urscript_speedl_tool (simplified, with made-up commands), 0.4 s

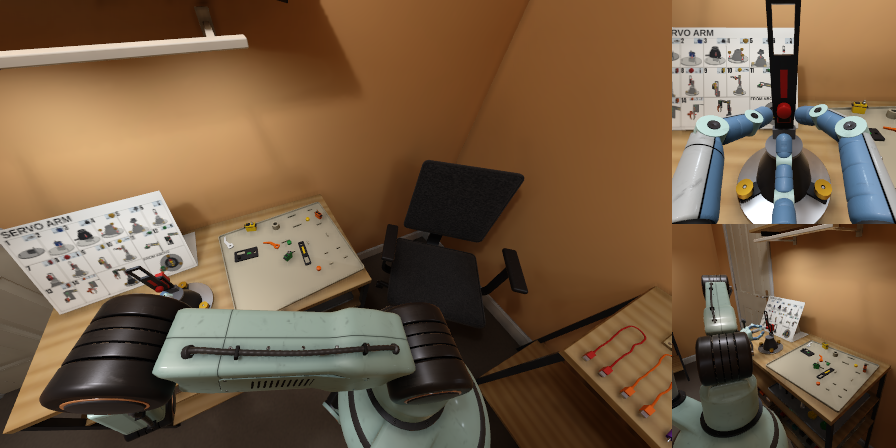R -482 593 250, -42 0 91, 78 50 37, 27, tips 0 -21 147, 18 10 147, -18 11 147. Base. Head -48 48. Camera 1553, 0 74 67, 100 0 0

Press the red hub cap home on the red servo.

speedl(in_tool([-0.001, -0.001, -0.015, 0.00, 0.00, 0.00]), a=5)
rq_move(206)
set_thumb([0.000, 0.000, 0.000])
set_index([0.000, 0.000, 0.000])
set_middle([0.000, 0.000, 0.000])
set_base([0.000, 0.000, 0.000])
set_head([0.00, 0.00])
